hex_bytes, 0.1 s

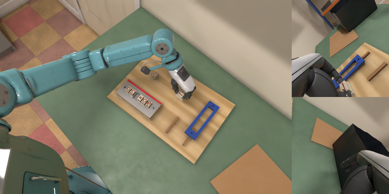R 57 737 -113, 0 100 0, 100 0 4, 96, tips 15 -12 123, 21 106 124, 4 106 125. L 106 732 342, 1 100 0, -76 1 64, 9, tips 15 -29 124, 15 -62 125, 6 -45 63. Base. Camera 1655, -3 91 41, 100 3 0

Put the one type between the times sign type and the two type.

8008008008008008000008008008008008008008008008008548347FE8007F68F7FFF800800800800800800800800800800800800
